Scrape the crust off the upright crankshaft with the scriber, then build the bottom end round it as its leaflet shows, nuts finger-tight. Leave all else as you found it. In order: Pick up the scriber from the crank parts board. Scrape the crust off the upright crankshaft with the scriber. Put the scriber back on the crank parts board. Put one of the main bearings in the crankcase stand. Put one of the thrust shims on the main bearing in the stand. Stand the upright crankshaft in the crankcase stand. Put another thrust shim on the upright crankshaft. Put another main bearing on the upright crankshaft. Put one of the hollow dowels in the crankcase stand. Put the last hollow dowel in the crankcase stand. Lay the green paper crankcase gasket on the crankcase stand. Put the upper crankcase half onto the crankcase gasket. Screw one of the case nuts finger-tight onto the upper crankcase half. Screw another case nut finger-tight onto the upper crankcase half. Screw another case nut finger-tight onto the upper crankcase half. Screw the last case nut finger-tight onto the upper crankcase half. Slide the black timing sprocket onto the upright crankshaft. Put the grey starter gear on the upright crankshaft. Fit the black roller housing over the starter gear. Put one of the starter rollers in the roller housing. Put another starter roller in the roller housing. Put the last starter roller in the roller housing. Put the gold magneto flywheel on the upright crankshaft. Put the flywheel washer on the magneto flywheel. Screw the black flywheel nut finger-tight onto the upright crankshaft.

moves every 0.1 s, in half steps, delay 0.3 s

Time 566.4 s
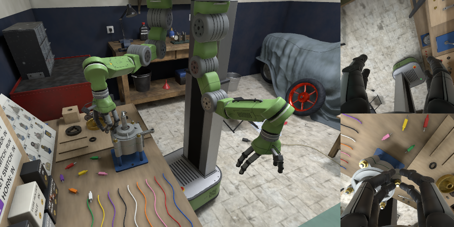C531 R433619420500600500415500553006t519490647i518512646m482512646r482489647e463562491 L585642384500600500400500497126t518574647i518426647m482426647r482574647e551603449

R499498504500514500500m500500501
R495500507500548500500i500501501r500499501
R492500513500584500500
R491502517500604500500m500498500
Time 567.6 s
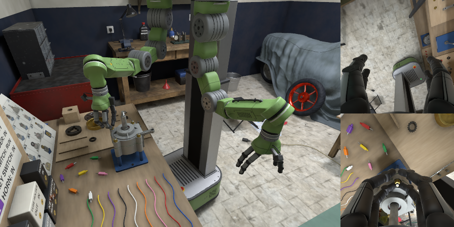C531 R431618425500600499528500596004t519490647i518510647m482511648r482489647e462570495 L585642384500600500400500497126t518574647i518426647m482426647r482574647e551603449

R516502511502610500500
R517502507502610498500m500496498r500504499
R518502503502610498500m500496499
R518504501500610498500
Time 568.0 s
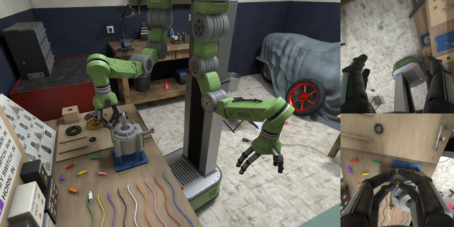C531 R433618428500600499587501548004t519490647i518510647m482511647r482489647e464575497 L585642384500600500400500497126t518574647i518426647m482426647r482574647e551603449

R516504499500602500500r500504499
R510504500502566500500
Rr500505499
hold
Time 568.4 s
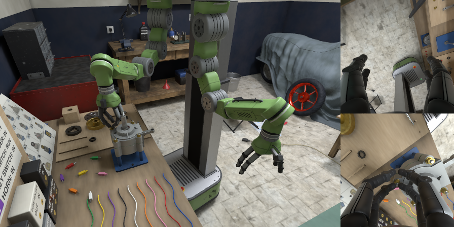C531 R437618428500600499596500473004t519490647i518510647m482509646r482489647e465579497 L585642384500600500400500497126t518574647i518426647m482426647r482574647e551603449

Rr500505498
Rt500497500i500503500m500500499r500502498
Rt500494500i500506500m500505500r500498499
Ri500506500m500506500r500496499
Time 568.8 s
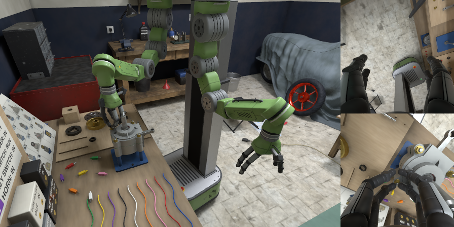C531 R438618428499600500584500446004t519490647i518510647m482509646r482489647e465580496 L585642384500600500400500497126t518574647i518426647m482426647r482574647e551603449

Rm500506500r500495500
Rm500504500
Rm500502501r500497501
R501500504500494500500
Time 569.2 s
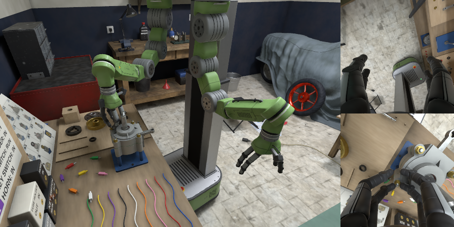C531 R438618428500600500584500446015t519485647i518515647m482514646r482487645e465580496 L585642384500600500400500497126t518574647i518426647m482426647r482574647e551603449

R495500507500462500500r500499501
R490502508500426500500
R488504510500406500500
R487504506500402500500
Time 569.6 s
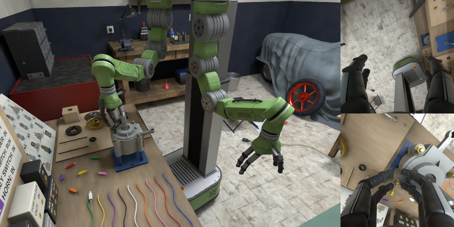C531 R438618427500600500586500450016t519484647i518516647m482516646r482484646e465580496 L585642384500600500400500497126t518574647i518426647m482426647r482574647e551603449

R485504503500402500500
R486502499500404502500
R486502497500404502500
R487502494500402502500
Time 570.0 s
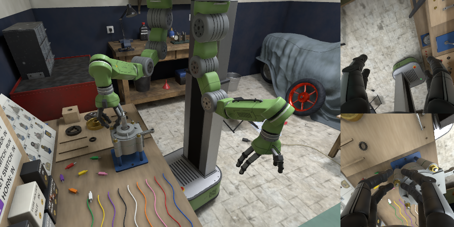C531 R435619428501600500599499513016t519484647i518516647m482515646r482484647e464577497 L585642384500600500400500497126t518574647i518426647m482426647r482574647e551603449

R489498492500402502500
R492496490498404502500
R496500489498404500500
R496500489498410500500
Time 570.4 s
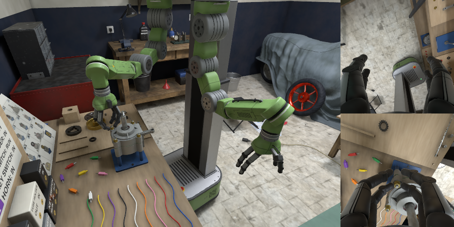C531 R432619427500600500567500574016t519484647i518516647m482516647r482484647e463574496 L585642384500600500400500497126t518574647i518426647m482426647r482574647e551603449

R499498494500442500500
R500498500500478500500
hold
hold
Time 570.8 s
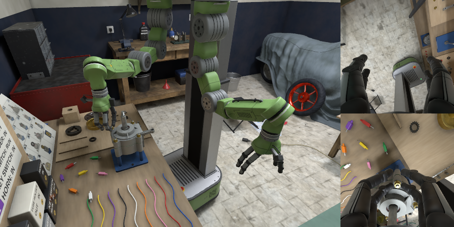C531 R431620424500600500508500600016t519484647i518516647m482516647r482484647e462570494 L585642384500600500400500497126t518574647i518426647m482426647r482574647e551603449

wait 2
Rt500505500i500495500m500495500r500505500
hold
Rt500505500i500495500m500495500r500505500
Rt500502499i500496498m500495498r500504498
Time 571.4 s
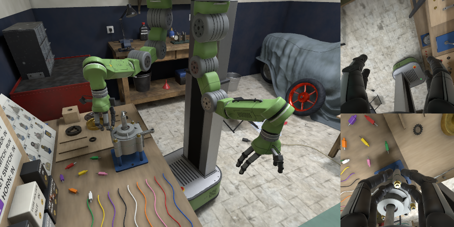C531 R431619424500600500504500600016t519484647i518516647m482516647r482484647e462569494 L585642384500600500400500497126t518574647i518426647m482426647r482574647e551603449

Rt500506496i500490495m500487494r500512494
Rt500510495i500485492m500481491r500518491
Rt500509495i500486493m500481490r500519491
R501498504500504502500t500511494i500484491m500476487r500523488
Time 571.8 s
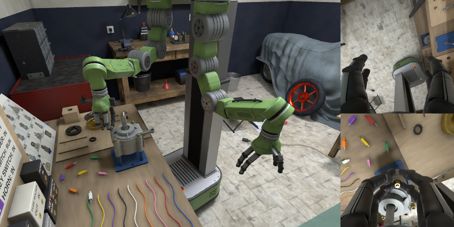C531 R431619424500600500505500600005t519490646i518511646m482513647r482487647e462569494 L585642384500600500400500497126t518574647i518426647m482426647r482574647e551603449

R502496509500530502500i500484491m500475487r500524487
R504496513498568500500t500511494i500483491m500475487r500525487
R505498515498596500500t500512494i500482490m500474486r500526486
R509498518500606500500t500512494i500483491m500476487r500524487
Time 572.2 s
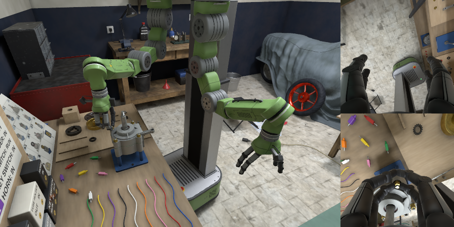C531 R431620424500600500505500600000t519494644i518505643m482511646r482488646e462569494 L585642384500600500400500497126t518574647i518426647m482426647r482574647e551603449

R511504516502606498500r500521489
R514506515502606498500t500512493i500486492m500478488r500521489
R516506511502608498500t500512494i500487493m500479489r500520490
R517506509502608498500i500487494m500480490r500519491
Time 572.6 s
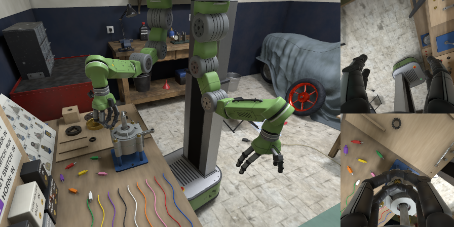C531 R432619426499600499561501579000t519494644i518502642m482508645r482492644e463573496 L585642384500600500400500497126t518574647i518426647m482426647r482574647e551603449

R515506507502584498500t500512494i500488494m500481490r500518491
R509510506502544498500t500510495m500483492
Rt500509496i500489495m500486493r500515493
Ri500491496m500487494r500514494
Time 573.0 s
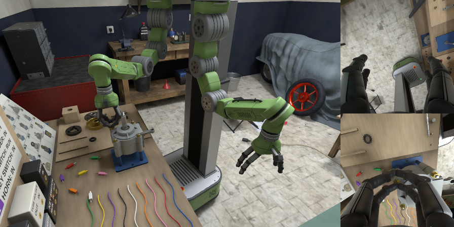C531 R435618428500600499599500514000t519494644i518501642m482506644r482493644e464577497 L585642384500600500400500497126t518574647i518426647m482426647r482574647e551603449

Rt500508497i500492497m500488495r500512495
Rt500506497i500494497m500490496r500510496
Rt500500499i500501500m500498499r500502499
Rt500493501i500510503m500508502r500493502
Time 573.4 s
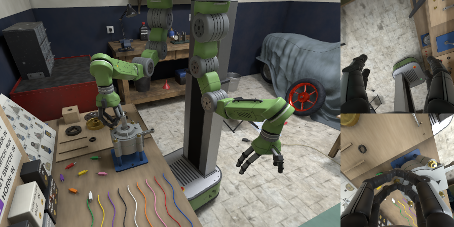C531 R436618428500600498600500495000t519494645i518502643m482505644r482494644e464578497 L585642384500600500400500497126t518574647i518426647m482426647r482574647e551603449

Rt500492501i500513503m500511503r500490503
R501510506m500512504r500488504
Rm500513504r500487504
Rm500514505r500487505
Rm500507502r500486505
